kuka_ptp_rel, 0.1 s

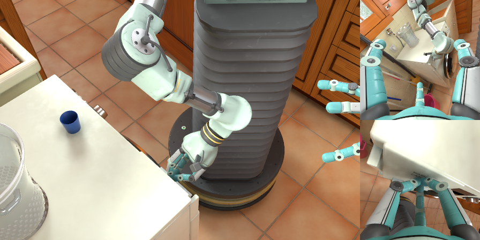R joints 90 16 -131 106 -151 108 23, 478 -217 822, 27 -58 -77, -78 -60 18, 0, tips 0 -5 146, 4 4 146, -6 3 147. L joints 57 30 -28 85 149 -100 66, 525 75 1134, -13 -96 -23, -99 15 -4, 142, tips 0 82 147, 71 -41 147, -71 -41 147. Torso joints 380. Camera 918 -186 1655, -60 -2 -80, 0 100 -2

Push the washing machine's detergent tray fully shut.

R: PTP_REL {A1 0.08, A2 -0.46, A3 0.09, A4 0.74, A5 0.03, A6 0.66, A7 0.59}
R: GRIP(33.4)
